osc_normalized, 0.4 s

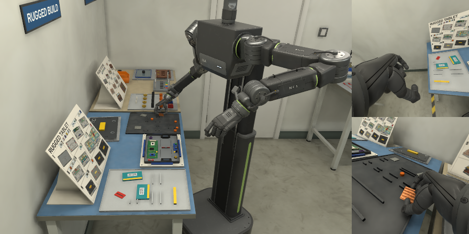R 134 -462 10, 25 43 -86, 95 -30 13, 17, tips 14 18 91, 14 58 92, 6 37 62, -9 34 55, -18 33 50. L 398 374 368, 0 -31 -95, -100 0 0, 30, tips 13 -10 91, 13 -69 92, 5 -37 62, -8 -33 56, -18 -32 49. Base. Camera 993 1017 875, -49 -74 -46, -84 54 3

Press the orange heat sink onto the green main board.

[0.000, 0.000, 0.000, 0.000, 0.000, 0.000, 0.95, 0.001, 0.009, 0.001, -0.004, -0.003, 0.004, 0.000, 0.000, -0.027, 0.000, 0.000, -0.016, 0.001, 0.000, -0.021, 0.000, 0.000, 0.000, 0.000, 0.000, 0.000, 0.26, 0.000, 0.000, 0.000, 0.000, 0.000, 0.000, 0.000, 0.000, 0.000, 0.000, 0.000, 0.000, 0.000, 0.000, 0.000, 0.000, 0.000, 0.000]
